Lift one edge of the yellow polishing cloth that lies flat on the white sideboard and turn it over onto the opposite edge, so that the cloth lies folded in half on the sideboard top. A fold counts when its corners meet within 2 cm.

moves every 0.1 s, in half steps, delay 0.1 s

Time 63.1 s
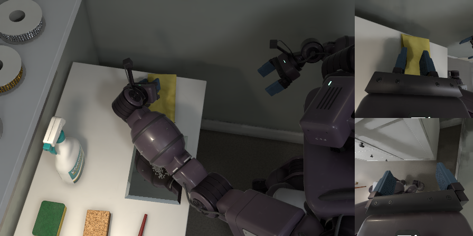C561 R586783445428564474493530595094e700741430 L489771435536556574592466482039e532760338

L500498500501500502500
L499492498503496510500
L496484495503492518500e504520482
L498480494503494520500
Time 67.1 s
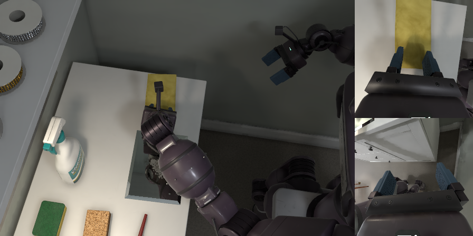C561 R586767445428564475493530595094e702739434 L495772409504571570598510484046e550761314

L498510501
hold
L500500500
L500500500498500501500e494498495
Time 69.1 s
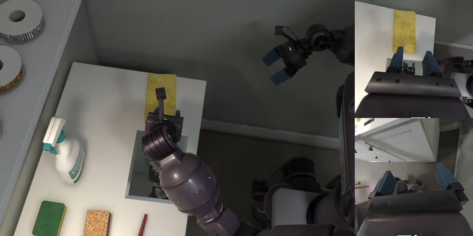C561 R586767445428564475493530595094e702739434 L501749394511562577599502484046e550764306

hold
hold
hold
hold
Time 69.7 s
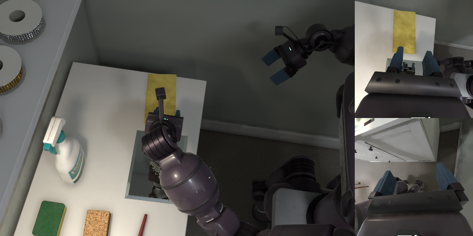C561 R586767445428564475493530595094e702739434 L501749394511562577599502484046e550764306

done
